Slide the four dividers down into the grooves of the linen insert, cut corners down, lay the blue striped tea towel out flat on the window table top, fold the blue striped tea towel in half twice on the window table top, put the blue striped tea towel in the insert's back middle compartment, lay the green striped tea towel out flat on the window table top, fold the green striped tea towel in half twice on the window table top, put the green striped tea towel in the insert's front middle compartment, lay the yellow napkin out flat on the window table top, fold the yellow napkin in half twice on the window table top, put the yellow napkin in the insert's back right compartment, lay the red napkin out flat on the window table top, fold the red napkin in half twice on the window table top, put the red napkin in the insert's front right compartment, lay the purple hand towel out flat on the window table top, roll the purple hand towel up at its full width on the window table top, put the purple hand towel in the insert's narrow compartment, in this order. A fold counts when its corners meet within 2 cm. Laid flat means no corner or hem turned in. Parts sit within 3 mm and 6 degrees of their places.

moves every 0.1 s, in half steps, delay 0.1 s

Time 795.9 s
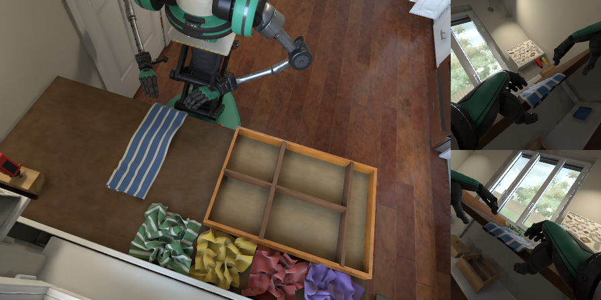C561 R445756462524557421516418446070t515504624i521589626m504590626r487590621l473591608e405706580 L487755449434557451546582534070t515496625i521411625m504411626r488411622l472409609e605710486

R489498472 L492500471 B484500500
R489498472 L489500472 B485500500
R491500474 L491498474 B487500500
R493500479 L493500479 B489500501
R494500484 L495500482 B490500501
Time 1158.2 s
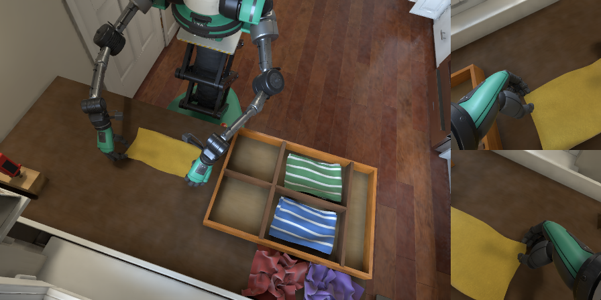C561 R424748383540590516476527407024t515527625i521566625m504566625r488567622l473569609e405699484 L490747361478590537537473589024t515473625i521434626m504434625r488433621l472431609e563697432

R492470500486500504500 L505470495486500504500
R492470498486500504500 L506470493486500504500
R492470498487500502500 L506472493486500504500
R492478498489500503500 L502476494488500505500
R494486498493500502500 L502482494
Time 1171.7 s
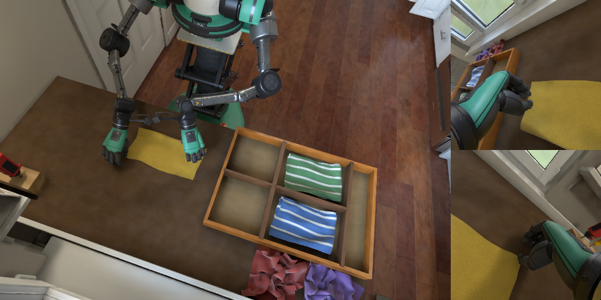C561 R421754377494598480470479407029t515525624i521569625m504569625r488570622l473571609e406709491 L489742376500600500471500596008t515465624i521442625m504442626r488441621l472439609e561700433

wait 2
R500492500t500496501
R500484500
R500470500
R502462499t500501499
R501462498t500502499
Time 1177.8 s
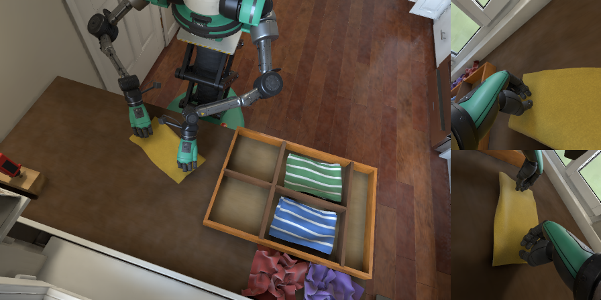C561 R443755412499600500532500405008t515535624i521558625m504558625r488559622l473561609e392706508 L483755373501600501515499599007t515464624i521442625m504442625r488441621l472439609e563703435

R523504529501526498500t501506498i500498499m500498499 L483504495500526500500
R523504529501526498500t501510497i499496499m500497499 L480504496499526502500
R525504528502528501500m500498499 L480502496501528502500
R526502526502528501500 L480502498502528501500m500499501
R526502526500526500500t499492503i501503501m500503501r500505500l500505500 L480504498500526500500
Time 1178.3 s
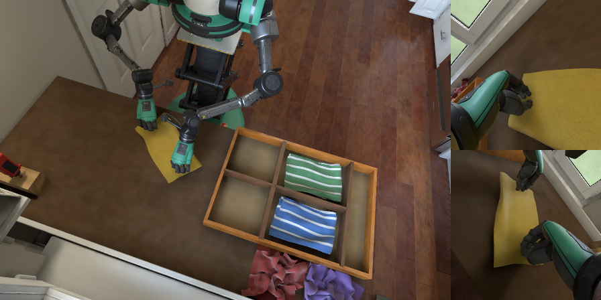C561 R450756420500600500506500400000t516544621i520556624m504555624r488554622l473556609e395711511 L477755372501600501540499592008t515464624i521441626m504441626r488441621l472439609e563701434

R526504526500526500500i501503502 L477504500500526500500
R526504524502526501500i501504501 L477504502500528500500m499499500
R529504523502526501500t500495501i501503501r500501500 L477504502500528500500
R529506521502526501500t500495501 L478504504502526501500
R529504521502526501500 L477504506502526501500m500500501
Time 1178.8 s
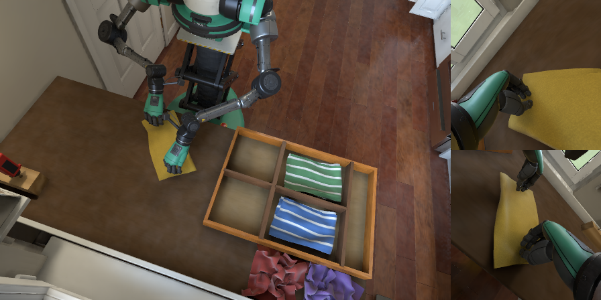C561 R456755426500600500486500401005t515538624i521558625m504558625r488559622l473561609e399715512 L472755372501600500558499581008t515464624i521442626m503441625r488441621l472439609e561700433

R530504519502526501500t499495501 L475504507500528500500m501500500
R531504517500526500500i500502501 L475504507500528500500
R531504517500526500500t499495501 L474504509500526500500
R531504515502526501500 L476504510500526500500
R531504515502526501500t500496501 L476504512500528500500
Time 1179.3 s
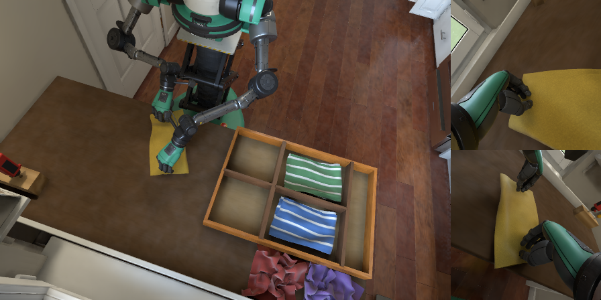C561 R463755430500600500463500407009t515535624i521559626m504558625r488559622l473561609e407722509 L466755374501600500575499566008t515464624i521442626m504441625r488441621l472439609e558700432

R530504513502528501500t500497501 L476504512502528501500
R530504511502528501500t500498501i499501500 L475504516502526501500m500501500
R530504511502526501500 L474504518500526500500
R529504508502524501500 L477504516500526500500
R525504507500522500500t501498501 L479504515500524500500i501497500
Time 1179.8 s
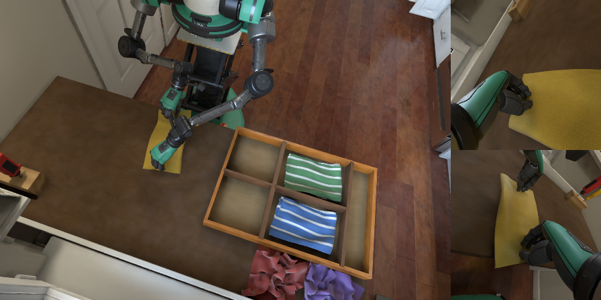C561 R470755433500600500442500418009t514535625i520559626m504558625r488559622l473561609e418727505 L460755377501600500589499546007t515464624i521442625m504442625r488441621l472439609e553699432

R521504506500520500500 L484504512500520500500
R517504505502514501500i501500500 L487504509501514498500m500499500
R512504503502510501500 L490502507501510498500i500497501
L495502505500506500500
Ri500499500
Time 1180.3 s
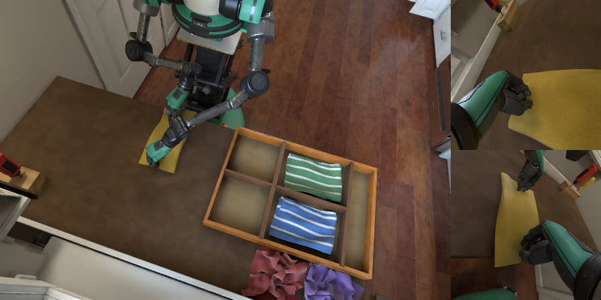C561 R474755434500600500431500427008t515536625i521559626m504558625r488559622l473561609e426729503 L456755380501600500594499533008t515464624i521441625m504442625r488441621l472439609e549699432

R502504501 Li500498501
hold
Rt501497500
Li500498501
hold
L500504500
R502502501
R503502505i500499499 L503504505
R504504507 L504504509
R502502507t500499501
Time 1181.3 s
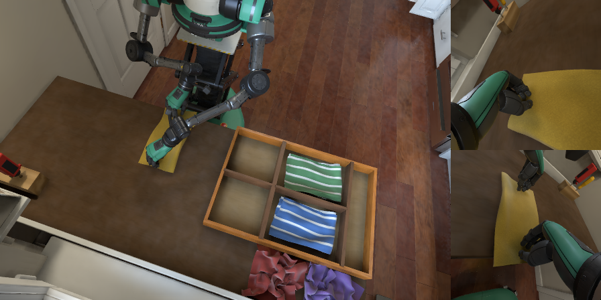C561 R475755434500600500431500427009t516534624i521558625m504558625r488559622l473561609e426729503 L456755380500600500594500533008t515464624i521442626m504441625r488441621l472439609e550699432

hold
Ri500501501 Li500499500
hold
L501502502
R502490501t499498500 L501490502i501500500
R502476501 L501478502i500501500
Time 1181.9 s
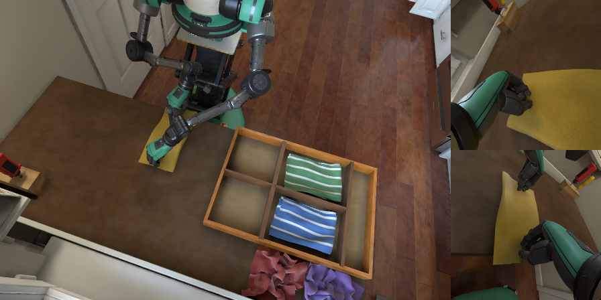C561 R475755435500600500431501427008t516535625i521558626m504558625r488559622l473561609e426729503 L457755381501600500594500533008t515464624i521440626m504441625r488441621l472439609e551699432

R502466499t499500500e515504498 L498466499
R502466499e553526527 L500466500
R499478502e552528536 L500478500
Re528514520
L500500500
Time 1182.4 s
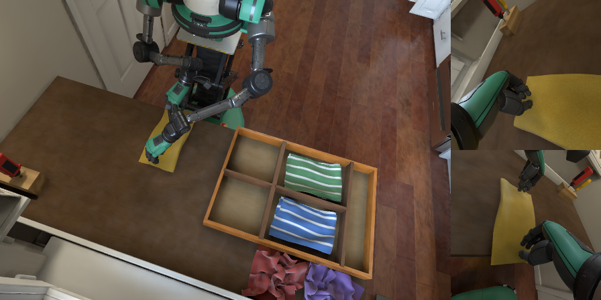C561 R475749435501600501432501427009t515534625i521558626m504558625r488559622l473561609e434733506 L457748381501600500594499533008t515464624i521441626m504441625r488441621l472439609e552697431

hold
hold
hold
R496498501495496503500t500496500i500505500m500505501r500505500l499505500 L506496508498498506500t500506500i500495500m500495500r500495500l500494500
R489496501493492504500t500490500i500511500m500511501r500509500l500509500 L513492518495496511500t500512500i500489500m500489500r500491500l500491500
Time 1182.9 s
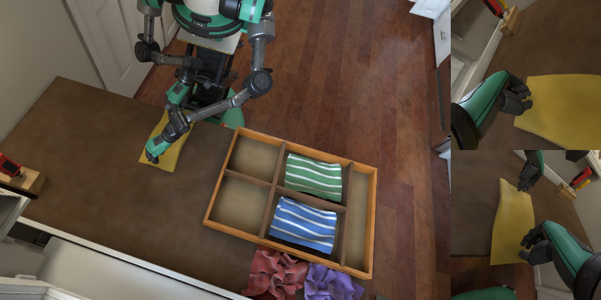C561 R475749435500600501432501427009t515535625i521558626m504558625r488559622l473561609e434733507 L457748381501600500594499533008t515464624i521441626m504441625r488441621l472439609e552697431

R483496501488486507500t500485500i500515500m500515500r500514500l500511501 L523486529491494516500t500516500i500485500m500487500r500486500l500488501
R479494502485484510500t500483500i500517500m500516500r500516500l500515500 L528482539490492522500t500517500i500483500m500486500r500484500l499484500
R472492504480480511500t500484500i500515500m500514500r500512500l500515500 L534478547488490528500t500515500i500485500m500485500r500488500l500484500
R468490503480476513500m500510500r500511500 L539476555487488532500t500510500m500489500r500489500l501489499
R466490503478476512500t500495499l500505500 L540474557485488531500
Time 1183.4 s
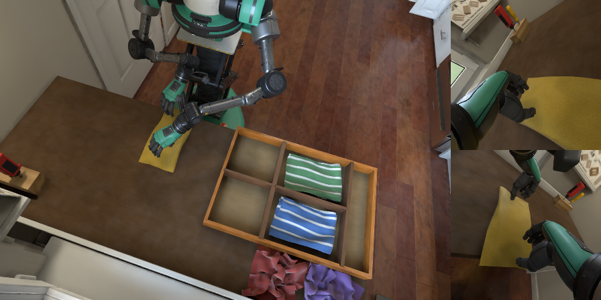C561 R470747435494599489441487420050t515515625i521580626m504579626r488578622l473581610e425732511 L462744389485598492591517538049t515485625i521420626m504422625r488422622l471418610e569702435

R468490503478476512500l500503500 L540476557484490533500
R468492503478476512500 L538478557484490533500l500499500
R470492504476476512500 L538480557485490531500
R474492503476476510500 L535484554485490529500
R476492504475476507500 L532490549486490527500
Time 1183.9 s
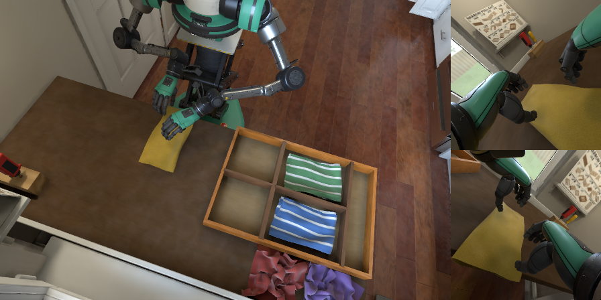C561 R461744435487593465465462414059t515510624i521584626m504584626r488585622l473587610e405724524 L472737404457587474576550542059t515491624i521416626m504416625r488415622l472413609e593710455

R482494505474474505500e440454541 L528498541487492523500
R486496506474474505500 L524504534488494520500
R488498507472474503500 L519508528489496518500
R490498507473474501500 L519510528489496516500
R491500508473474499500 L518512530489496516500
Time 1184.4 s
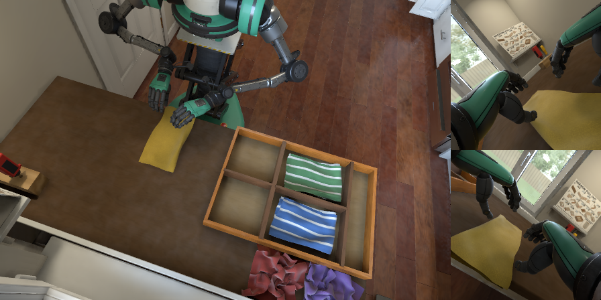C561 R457743435493582444485443419059t515510624i521584626m504584626r488585622l473587610e394715532 L478736413444575463563567540059t515491624i521416626m504416625r488415622l472413609e599718472

R491500508473474499500 L518512530489496516500
R491500508473474501500 L519512528489496516500
R490500506473474501500 L519510528489496516500
R490500506473474501500 L517510528489496516500
R490500506473474499500 L517510528489496516500
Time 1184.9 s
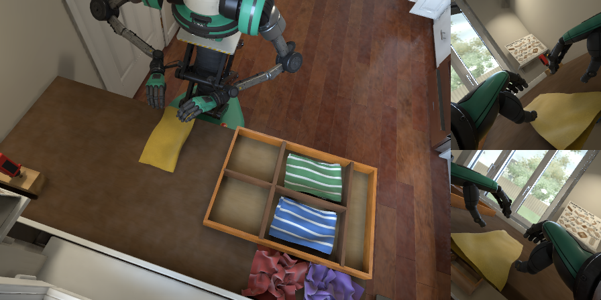C561 R456742436508567426502425433059t515510624i521584626m504584626r488585622l473587610e387705541 L483738420436562455551578535059t515491624i521416626m504416625r488415622l472413609e597724495

R493500504475476499500 L516510525492496514500
R495500503480480498500 L512510522493496510500
R497498503485486500500 L510506515494498507500
R497500503492490500500 L507504510496498505500
hold
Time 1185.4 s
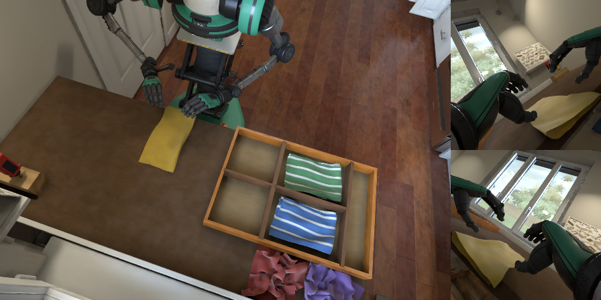C561 R455741437523551417514414451059t515510624i521584626m504584626r488585622l473587610e385701543 L487740426431551448541586530059t515491624i521416626m504416625r488415622l472413609e592726513

R500500500498498499500
hold
hold
R500498500 B499500500
B492497501
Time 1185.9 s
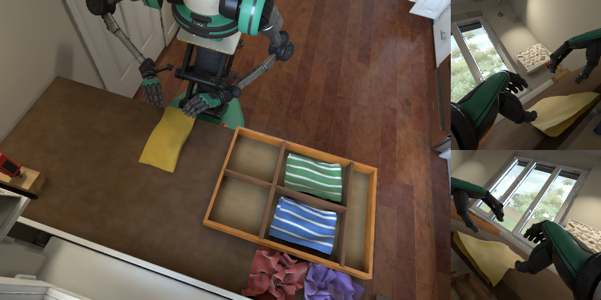C561 R455741437525550417515413453059t515510624i521584626m504584626r488585622l473587610e385701542 L487740427431550448540587530059t515491624i521416626m504416625r488415622l472413609e592726513

B482494502
L500496506 B477492503
B483494502
hold
hold
